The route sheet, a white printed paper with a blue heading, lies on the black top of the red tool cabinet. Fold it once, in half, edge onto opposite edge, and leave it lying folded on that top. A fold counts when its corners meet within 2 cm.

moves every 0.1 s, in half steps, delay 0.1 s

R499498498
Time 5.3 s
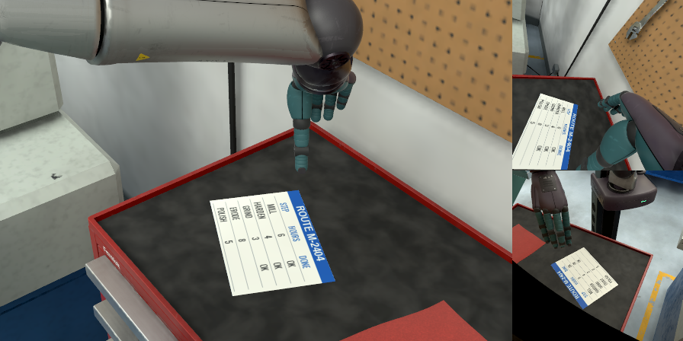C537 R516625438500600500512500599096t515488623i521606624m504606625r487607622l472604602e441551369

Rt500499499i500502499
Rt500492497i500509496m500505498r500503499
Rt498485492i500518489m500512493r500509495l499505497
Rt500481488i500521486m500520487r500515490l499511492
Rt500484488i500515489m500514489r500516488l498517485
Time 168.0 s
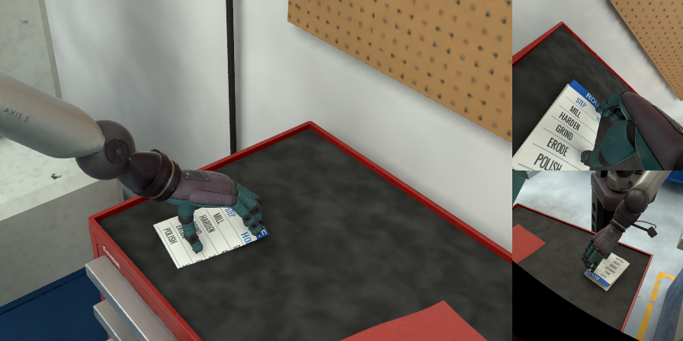C537 R487673444520598493589485542070t515508625i521592627m504593626r488591622l473592608e390570410

R507518498490498514500t500503500i500497500m500497500r500498500l499500500
R505514495494500509500r500497500l499500500
R503512495497500503500t501504500i500497499m500497500
Rr500498500
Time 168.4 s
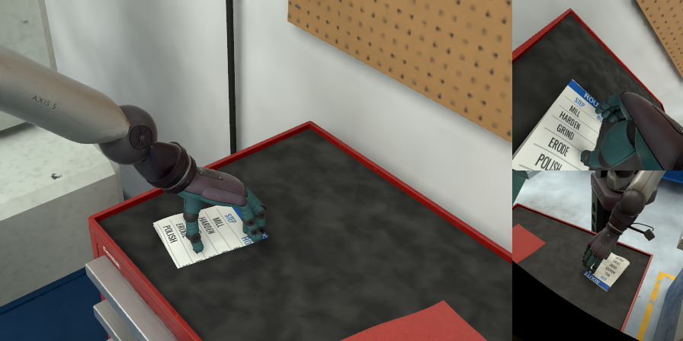C537 R488674444509599486590498543066t515508625i520589627m504589626r488588622l473587610e397567409

Rt500505500i500497500m500498500r500498500l500501499
Rt500507500i500496500m500497500r500497500l500500499
Rr500497500l499500499
Rl499501498
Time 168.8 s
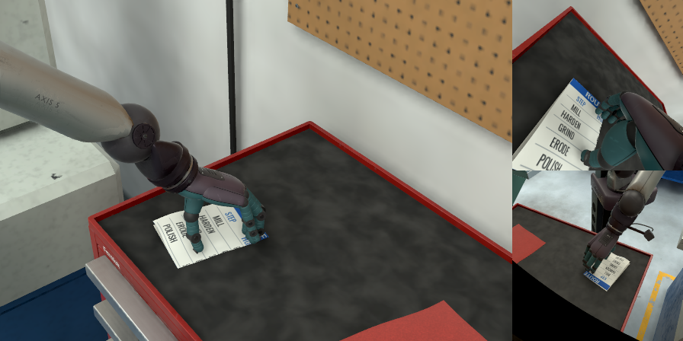C537 R488674444508599485590499543064t515509625i520588626m504587626r488585622l474583611e398567409

Rt500505500m500498500r500498500l499501498
Rt500503500r500498500
Rt500502500i501499500m500499500
R501510496498500501500r500498500
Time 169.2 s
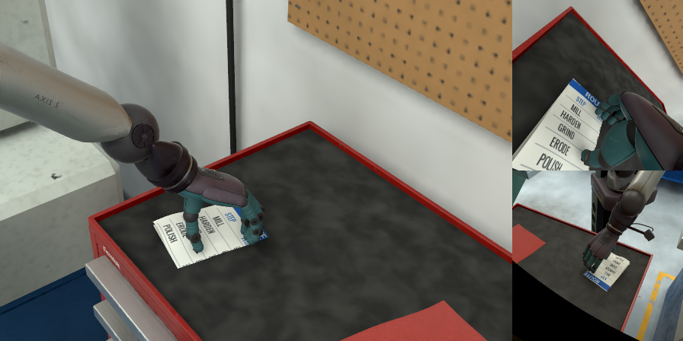C537 R488674444508599485590499543062t515509625i520586626m504584626r488582622l473583609e398567409

R501510496497500503500t500502500l500499500
R503508497496500507500
R503506497494500509500
R503504497491500512500r500499500l500499500
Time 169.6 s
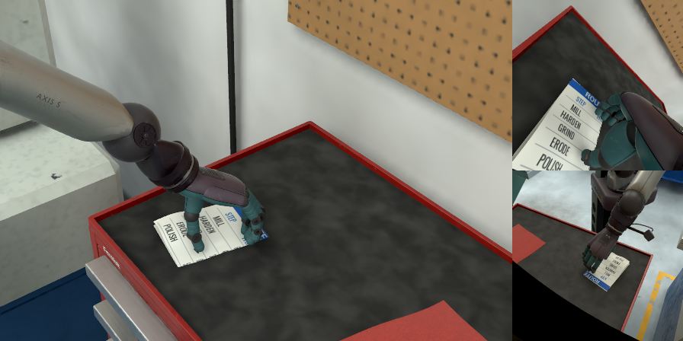C537 R488674444507599485590500543060t515510625i521586625m504584626r488580622l473582609e399567410

R503504497490500516500
R505502497489500520500i500499500m500499500l500499500
R505500497486500523500
R506500499483500529500
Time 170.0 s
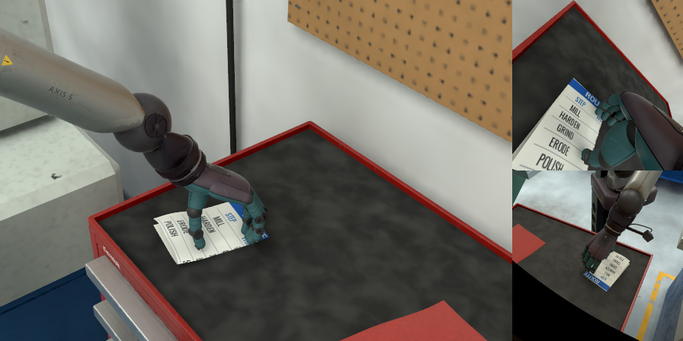C537 R488673445501598481590508543060t515510625i520586625m504584626r488580622l473582609e403565409

R506498499482500533500r500499500l500499500
R507498498481500537500
R507496498481500537500
R507498498479500534500t500496500i501501501m500504500r500509500l501506501
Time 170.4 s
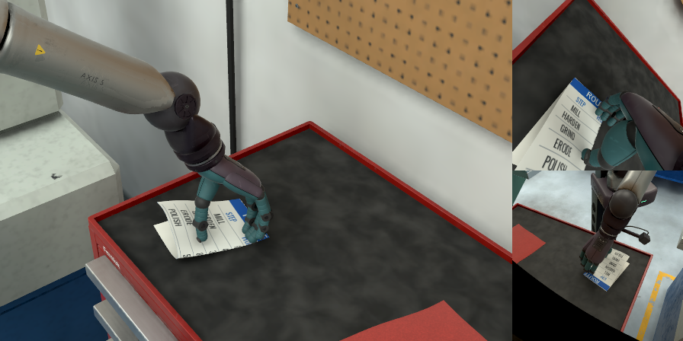C537 R489672445485595472587526541059t515510625i520586625m504583626r488579622l473581609e411564409

R505500497482500531500i501501501
R501502496489500522500i501502501
Rl499503499
Ri501503500l499503499
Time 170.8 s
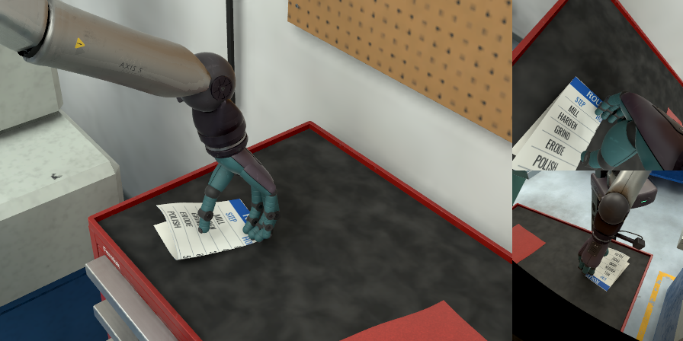C537 R490670446471589465582542538064t515507625i520586625m504587626r488587622l473587610e419566412

hold
R500500498500500500500i502502500
Ri502502500
hold
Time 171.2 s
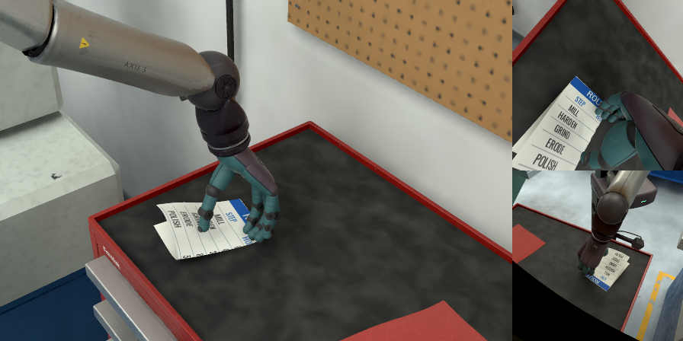C537 R490670446469588464581544538065t515506625i521586625m504587626r488588622l473587610e420566412

Ri501503500
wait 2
R499498498503502497500
R497496497505504489500i500503500
R493494494509506481500
R493492494509506480500
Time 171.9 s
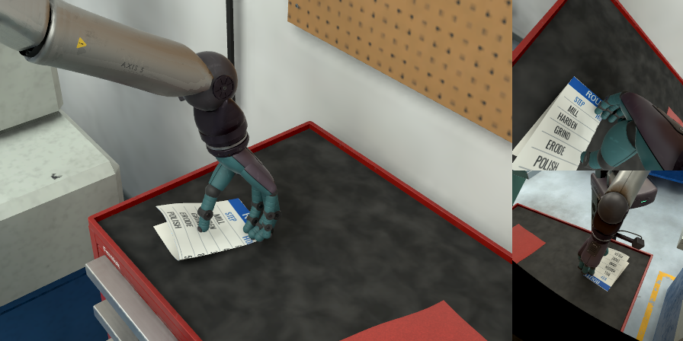C537 R490670446471589466583541538066t515506625i522588625m504587626r488588622l473587610e418566411

R492490492512506474500i499499500
R494490490515504471500i499498500
R495490485518502467500
R496488483520500468500i500499500
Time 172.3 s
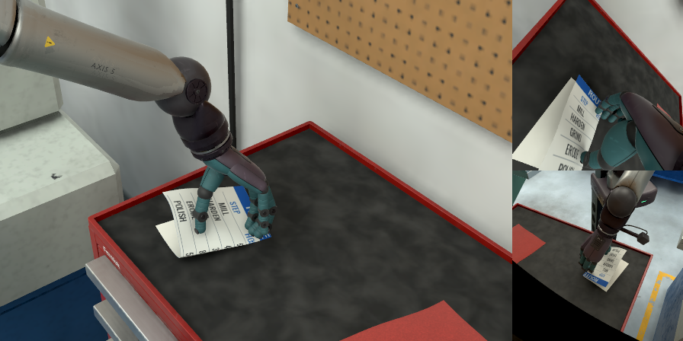C537 R489669445483595473589526537066t515506625i521588625m504587626r488588622l473588610e410564408

R499488477521500472500
R502488474520500476500
R508486467520502484500
R513484464520502493500
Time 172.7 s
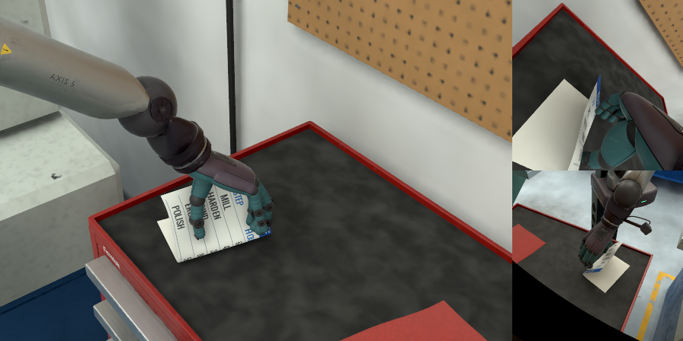C537 R490667442500599485592506539066t515506625i521588625m504587626r488588622l473588610e402562403

R518482461519500498500
R520480458514500501500
R523476454511500505500
R524470452511500505500
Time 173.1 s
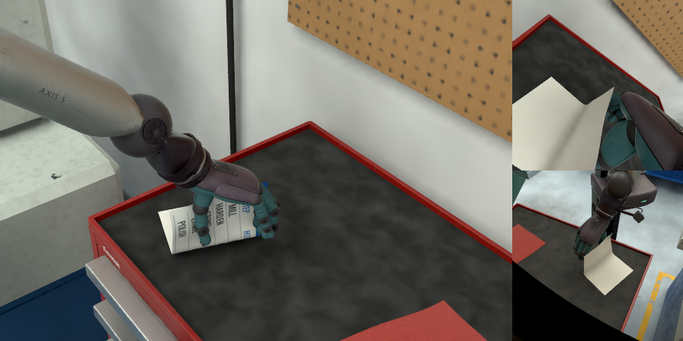C537 R492664436504600496592498539066t515506625i521588625m504587626r488588622l473588610e405556395

R524462450
R522454450503500503500
R521448456
R519444461
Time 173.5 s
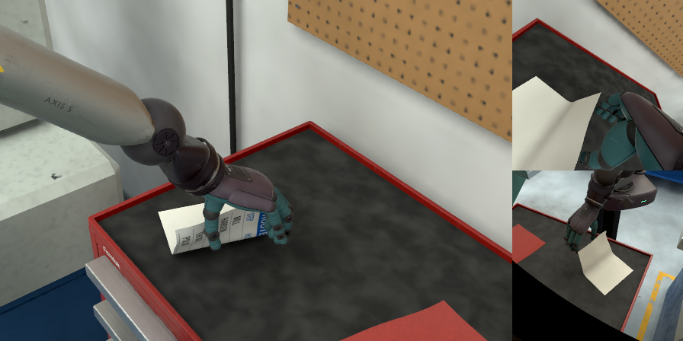C537 R496658428501600501592499538066t515506625i521588625m504587626r488588622l473588610e410551383

R515444471500500500500
R509444478
R505458487
R502474492
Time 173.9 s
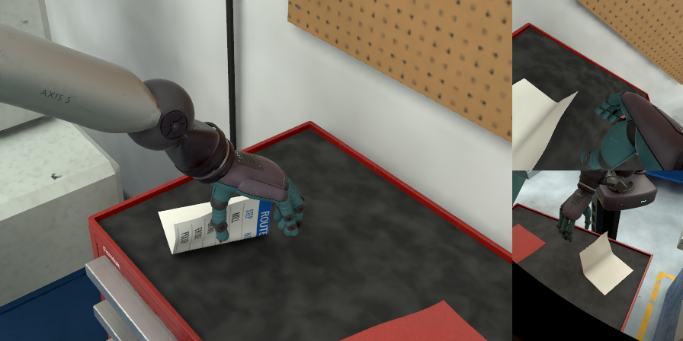C537 R499648423501600501592499538066t515506625i521588625m504587626r488588622l473588610e410549373

hold
R500498498
hold
hold
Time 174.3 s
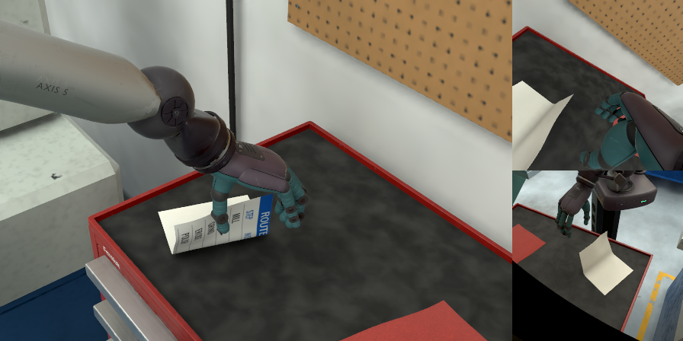C537 R499645422501600501592499538066t515506625i521588625m504587626r488588622l473588610e409548370

R489510510497508497500
R476520521493516496500
R465530533491522496500
R464530537489524495500
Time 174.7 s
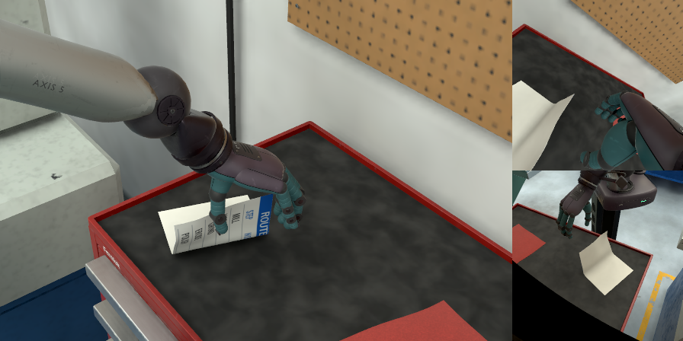C537 R499646423502600500593499536066t515506625i521588625m504587626r488588622l473588610e406550375

R472530539483518494500
R477530544479510493500
R481524553481502493500
R480516559
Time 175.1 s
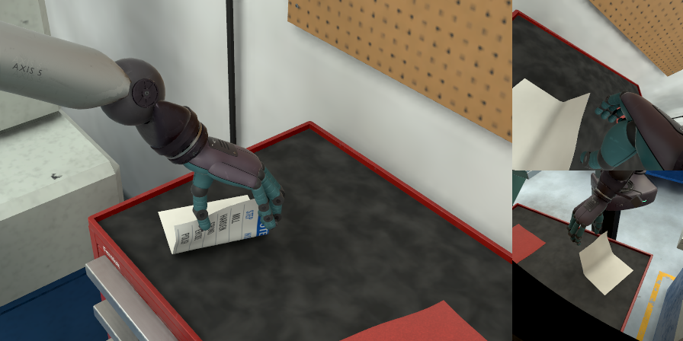C537 R493652430505599489597498524066t515506625i521588625m504587626r488588622l473588610e394558393

R478506565
R478504567498500500500
R476508573
R476516576
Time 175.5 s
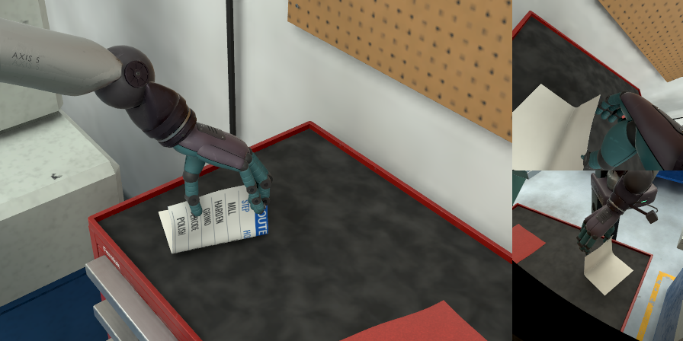C537 R489654441507598484597497524066t515506625i521588625m504587626r488588622l473588610e390564402

R476528574
R477538569
R482548559
R484552550
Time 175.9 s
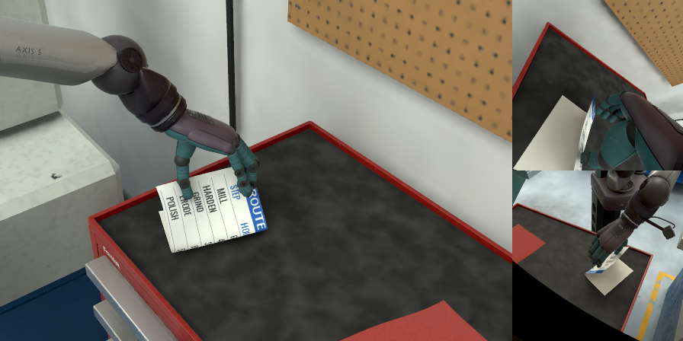C537 R485658454507598483597497524066t515506625i521588625m504587626r488588622l473588610e387571409

R489554536
R492554527
R497548514
R498540508
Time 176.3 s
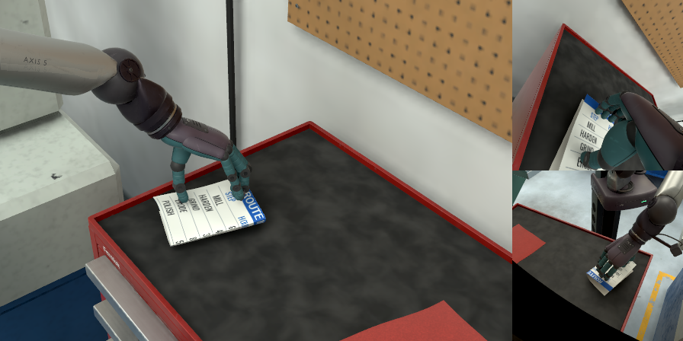C537 R482667462507598483597497524066t515506625i521588625m504587626r488588622l473588610e387578416

R500526502
R500518500
hold
hold
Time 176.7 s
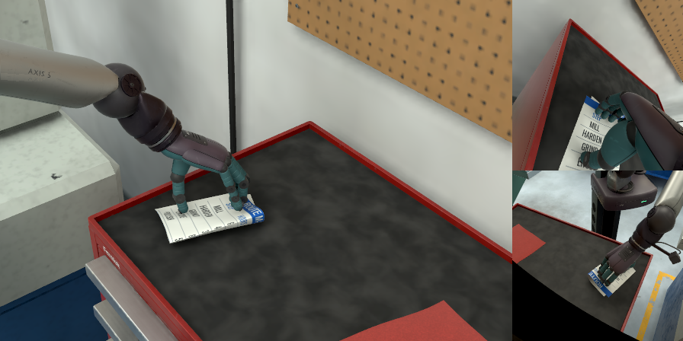C537 R482673463507598484597497524066t515506625i521588625m504587626r488588622l473588610e387581419

hold
hold
R503494497
R503488495502500500500
R503478495
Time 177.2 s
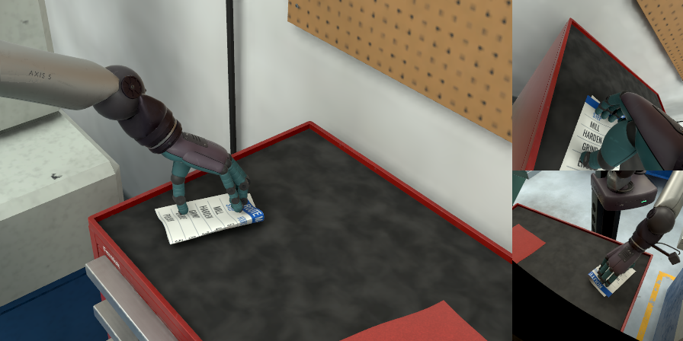C537 R482674463507598484597497524066t515506625i521588625m504587626r488588622l473588610e387581419

R502474492
R502468490
R503464488
R506458485
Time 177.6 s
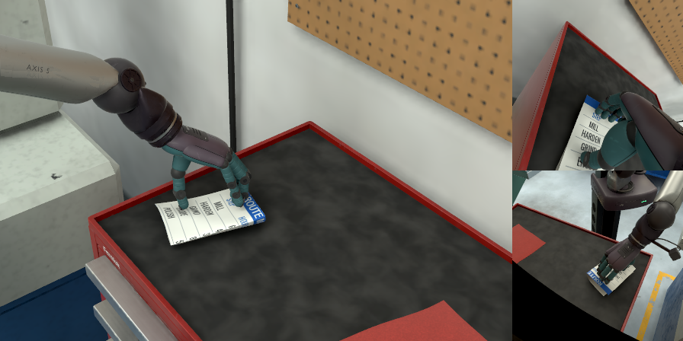C537 R482670462507599484597497524066t515506625i521588625m504587626r488588622l473588610e387578417

R507454481
R508452475
R511450470
R513450464501500502500
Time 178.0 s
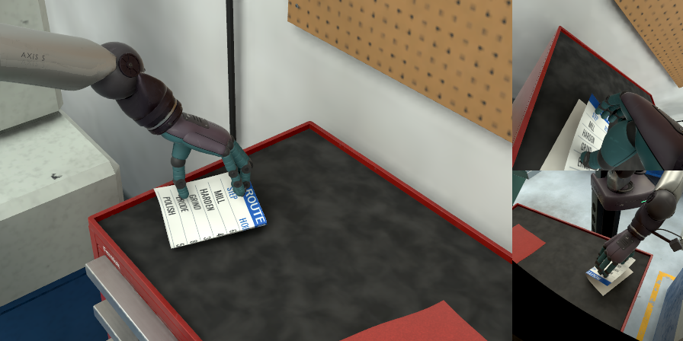C537 R483663460507599484597497524066t515506625i521588625m504587626r488588622l473588610e387574413

R517450457503500503500
R519454445507500504500
R521456437510500502500
R523460429510500502500
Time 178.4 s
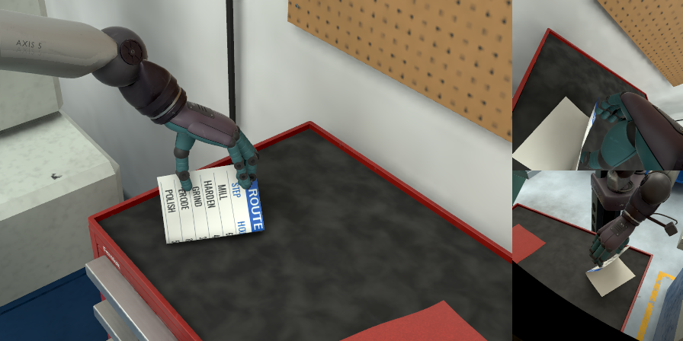C537 R485654453505599486597498524066t515506625i521588625m504587626r488588622l473588610e389567405

R524464426510500502500
R525472420509500504500
R528478416511500505500
R529484414513500505500
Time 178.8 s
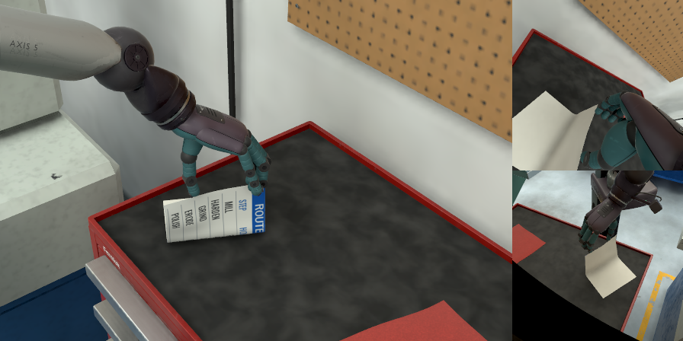C537 R489647441504600493597498524066t515506625i521588625m504587626r488588622l473588610e392559394

R528486418514500503500
R518492441512500503500
hold
R502500490
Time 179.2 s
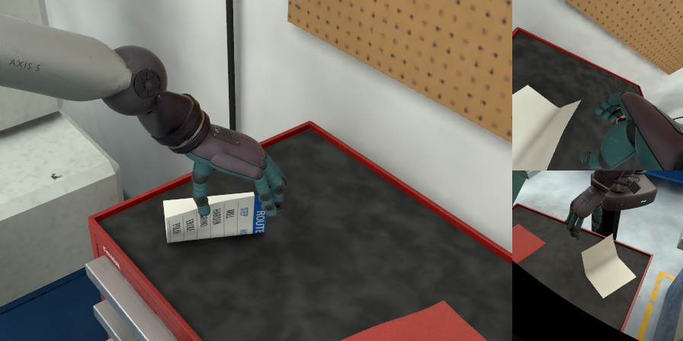C537 R493645428501600500597499524066t515506625i521588625m504587626r488588622l473588610e398552380

hold
hold
hold
hold
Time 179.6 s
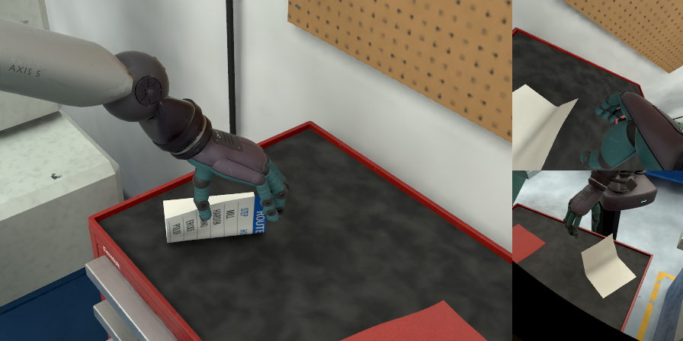C537 R494645427501600501597499524066t515506625i521588625m504587626r488588622l473588610e399552379

hold
hold
hold
hold
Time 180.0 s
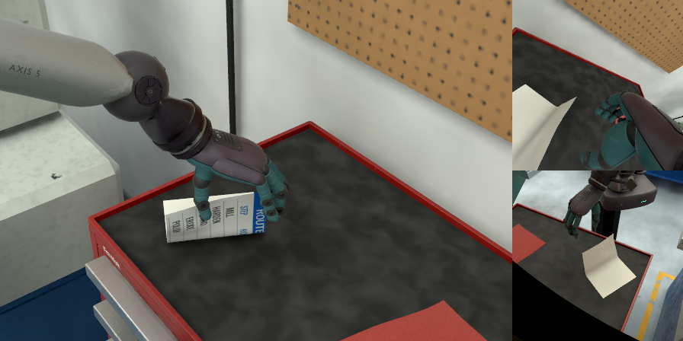C537 R494645427501600501597499524066t515506625i521588625m504587626r488588622l473588610e399552379

hold
R492510506494508499500
R482520514490518498500e452536571
R472530522486524497500e436552594
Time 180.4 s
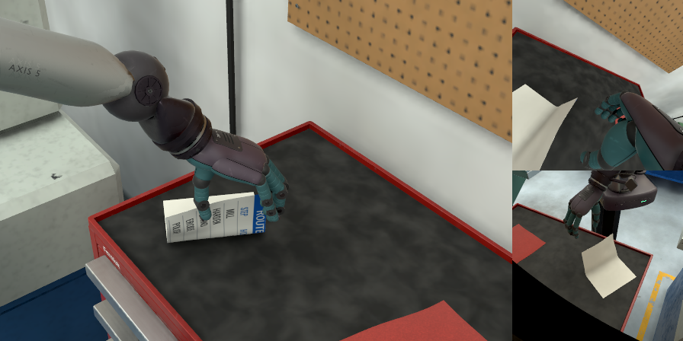C537 R493645427501600501597499523066t515506625i521588625m504587626r488588622l473588610e398552380

R471532528486526497500
R478534532482518496500
R487534538478510497500
R491526547480502497500
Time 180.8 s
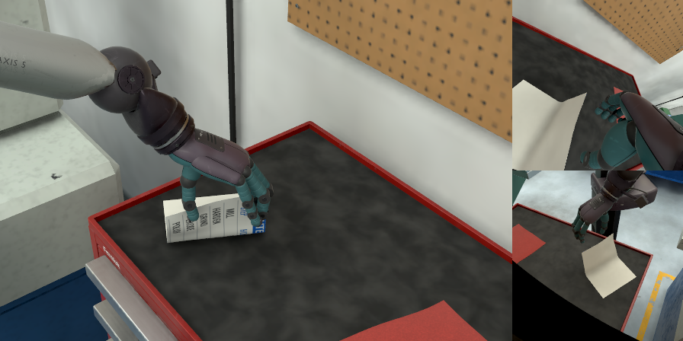C537 R489650431503600492600498510066t515506625i521588625m504587626r488588622l473588610e388562396

R491518553
R490512557
R490510557498500500500
R494514552
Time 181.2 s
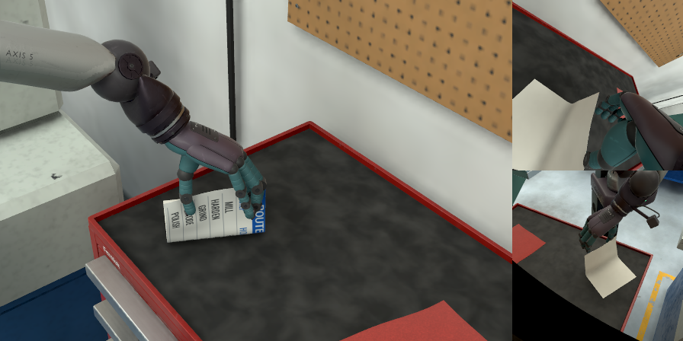C537 R487654440504598483600497509066t515506625i521588625m504587626r488588622l473588610e385569406

R496520544
R496528536
R497532528
R498536518
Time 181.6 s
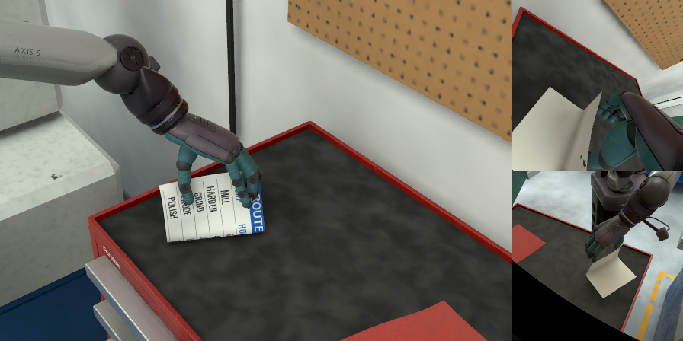C537 R486658449504598482600497509066t515506625i521588625m504587626r488588622l473588610e385574412

R500536510
R500536502
R500534500
R500532498
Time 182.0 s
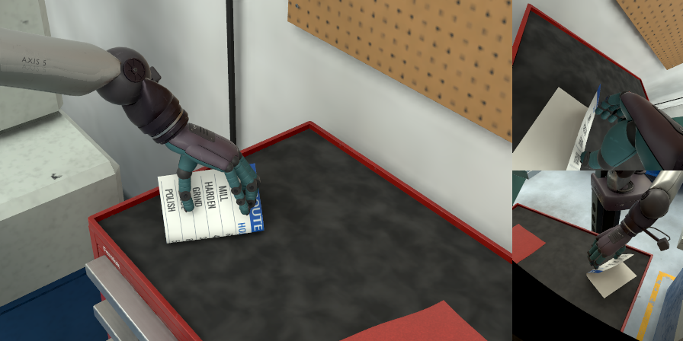C537 R485664452504598482600497509066t515506625i521588625m504587626r488588622l473588610e386577416

R502528499
R500526498
R502522500
R500518500
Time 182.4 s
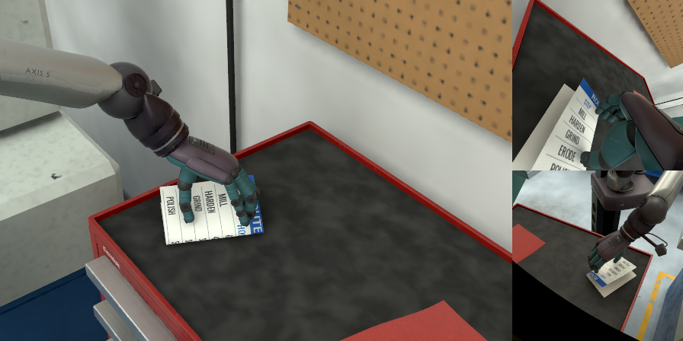C537 R485669452504598482600497509066t515506625i521588625m504587626r488588622l473588610e386579418

R500514498
R500510498
R501508496
hold
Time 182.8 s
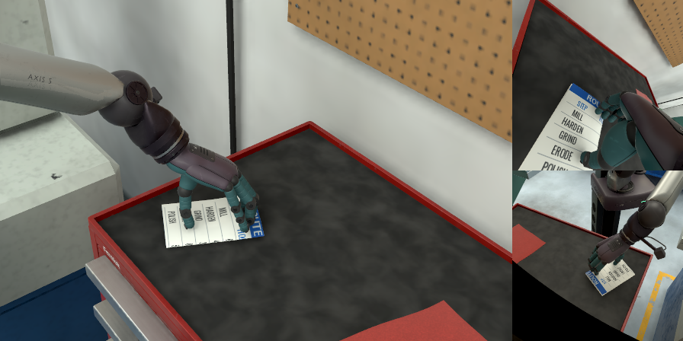C537 R485672452504598482600497509066t515506625i521588625m504587626r488588622l473588610e386581419

hold
R502500499
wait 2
R501500496502500500500
R501500496503500503500
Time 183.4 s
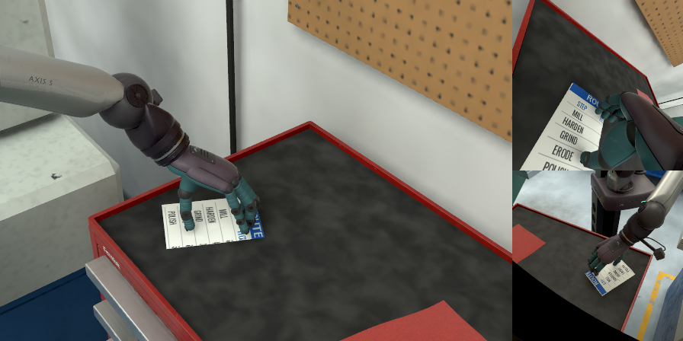C537 R485673452504598482600497509066t515506625i521588625m504587626r488588622l473588610e386581420

hold
R503502497
hold
hold
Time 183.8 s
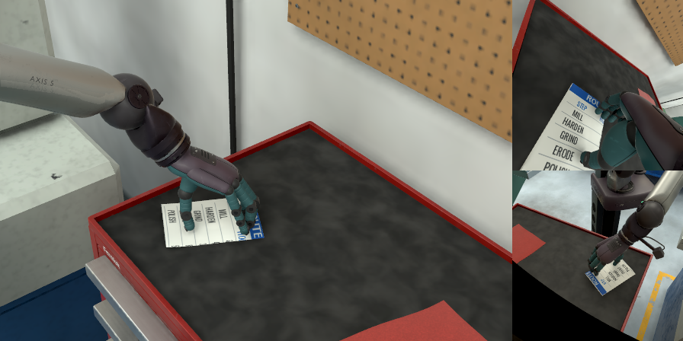C537 R485673452503599483600498509066t515506625i521588625m504587626r488588622l473588610e387580419

hold
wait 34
R500498498500500498500
R500496498
R501494496499500498500
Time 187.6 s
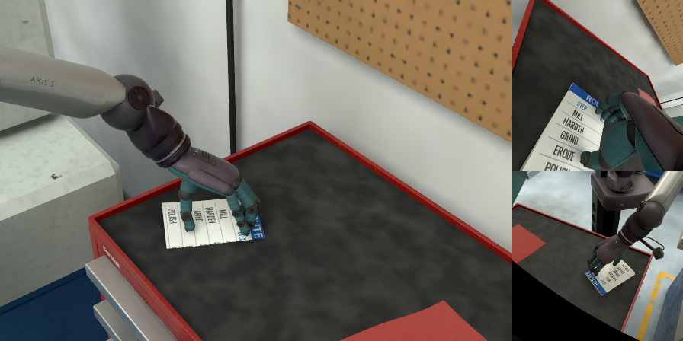C537 R485673452504599484600498509066t515506625i521588625m504587626r488588622l473588610e387580419

R501494496
R501492494
R501492494
R501490494
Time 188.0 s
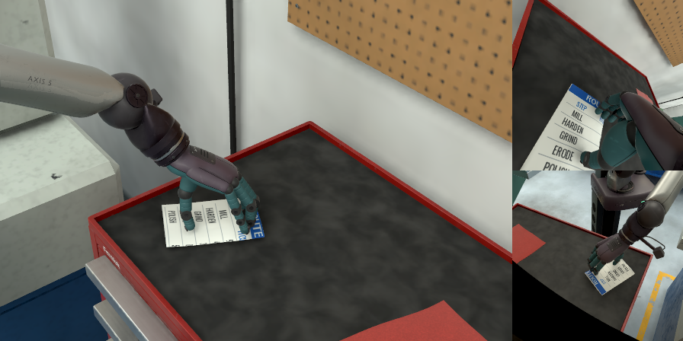C537 R485672451504598483600497509066t515506625i521588625m504587626r488588622l473588610e386581419

R501488494
R502486492
R502486490
R503484486502500500500
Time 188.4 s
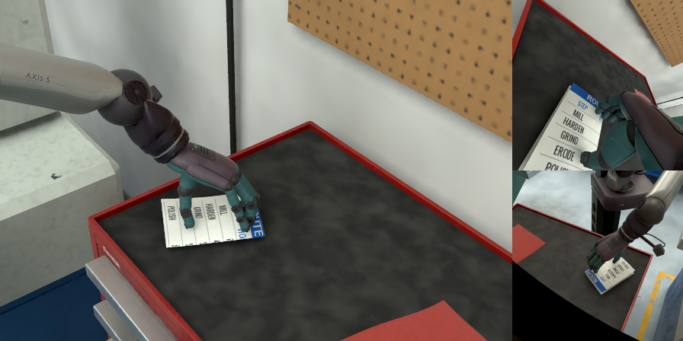C537 R485670450504598483600497509066t515506625i521588625m504587626r488588622l473588610e386579418

R504484484506500501500
R505482481508500502500
R504482476510500502500
R505480472512500501500
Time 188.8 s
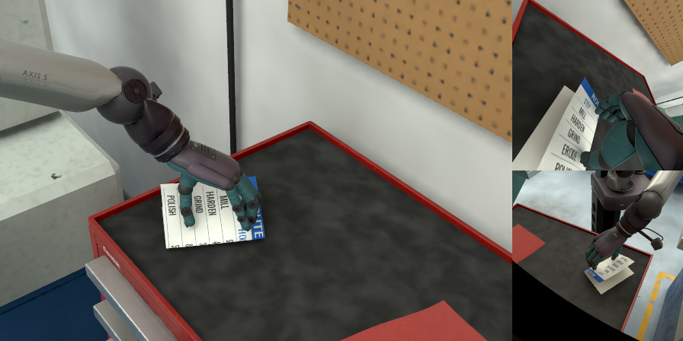C537 R486668448504599485600497509066t515506625i521588625m504587626r488588622l473588610e387576415

R505480468514500501500
R506480466514500501500
R506480465510500502500
R507478461508500502500
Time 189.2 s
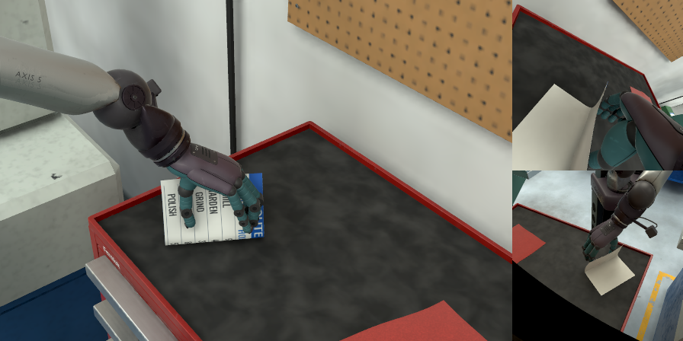C537 R487664443503600494600498509066t515506625i521588625m504587626r488588622l473588610e388570409

R508476459506500501500
R509474453508500502500
R508470448508500502500
R508464448
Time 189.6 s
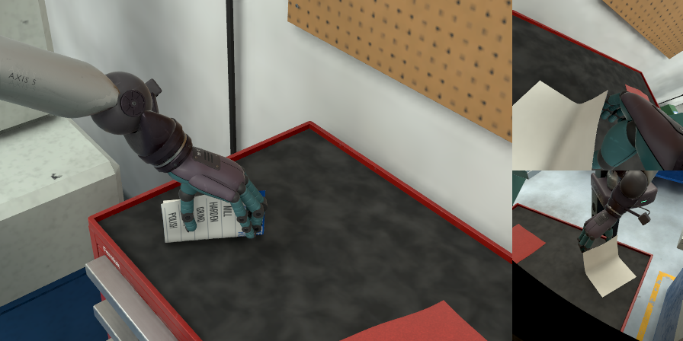C537 R488660437502600498600498509066t515506625i521588625m504587626r488588622l473588610e390565402

R508458450504500501500
R507454454
R507450461
R505450470
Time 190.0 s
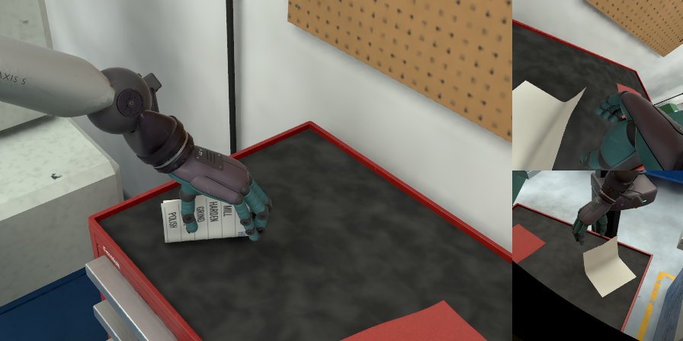C537 R489653429502600500600498508066t515506625i521588625m504587626r488588622l473588610e390559393

R505452479
R503466488
hold
hold
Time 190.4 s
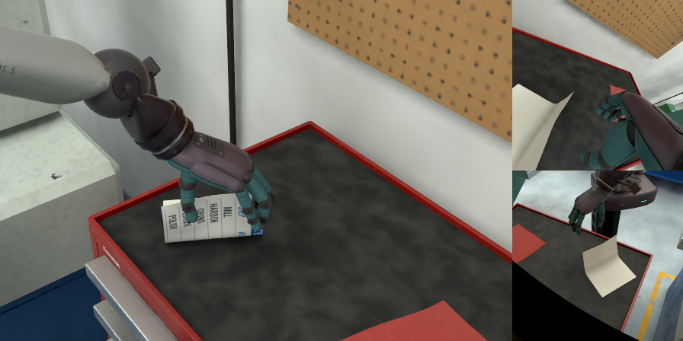C537 R489646425502600500600498508066t515506625i521588625m504587626r488588622l473588610e389557386

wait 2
R500498498
R500490498e498494501
R500476498e498480501
R502458499e498462500
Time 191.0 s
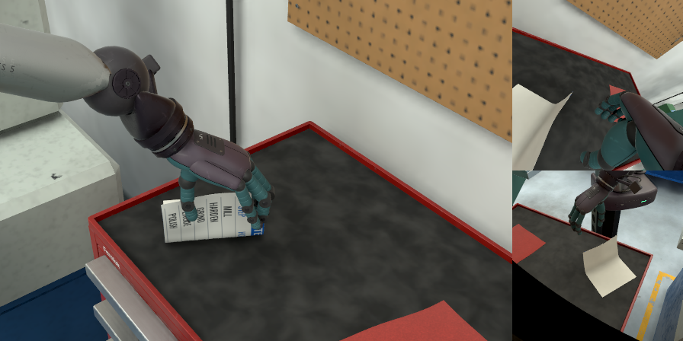C537 R489645425502600500600498508066t515506625i521588625m504587626r488588622l473588610e389557386

R502442499e499452496
R502440499e497448495
R500442498e497448497
R501448496e500448500
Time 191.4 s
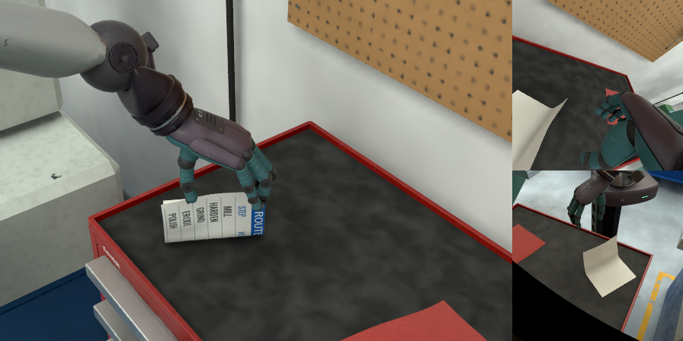C537 R489638425502600500600498508066t515506625i521588625m504587626r488588622l473588610e388549385

R500448498e500448500
R501448496e500448500
R500448498e500448500
R500452498e501448502
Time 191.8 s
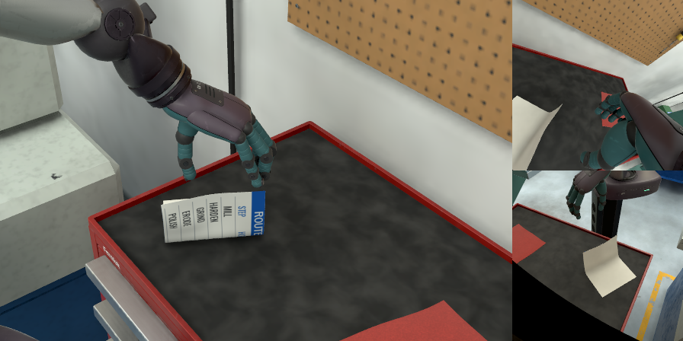C537 R489628425502600500600498508066t515506625i521588625m504587626r488588622l473588610e388541385

R500464498e502450507
hold
hold
hold
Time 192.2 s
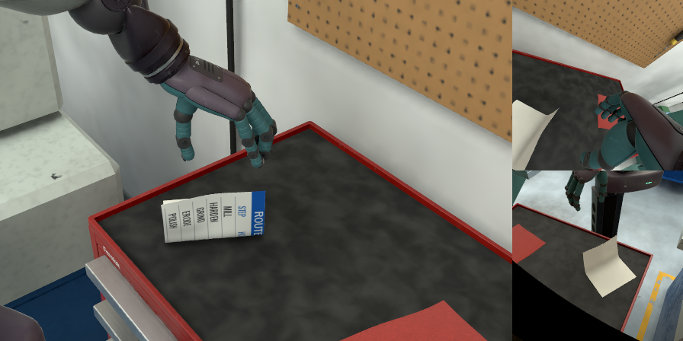C537 R489621425502600500600498508066t515506625i521588625m504587626r488588622l473588610e388532386

hold
R502506500502514500500t500498500i500502500m500502500r500502500l500504499
R502516500504530501500t500496500i500504500m500504500r500504500l500505498
R501524502504542501500i500503500
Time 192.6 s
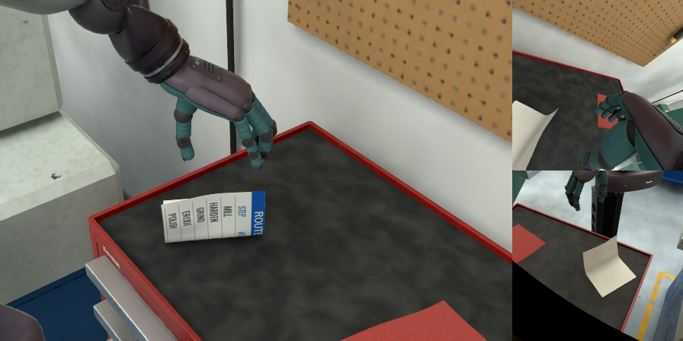C537 R489621425501600501600499504068t515505625i521589625m504588626r488589622l473590609e388532387

R501526504504546501500t500496500i500503500m500504500r500504499l500504499
R501526506504546501500l500502499
R501526506504546501500t500497500i500503500m500503500r500503500l500502499
R500526508503546503500
